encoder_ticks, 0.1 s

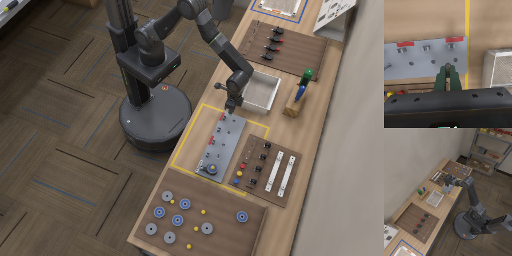R joints -2 48 71 0 61 -14, 641 -45 917, 0 0 -100, -27 96 0, 7. Torso joints 455. Base. Camera 1028 -820 2189, -32 39 -86, 77 64 0
2026,2597,2853,2051,2743,1887,7,455,0,0,2048

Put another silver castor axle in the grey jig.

2080,2634,2783,2048,2774,1835,0,455,0,0,2048
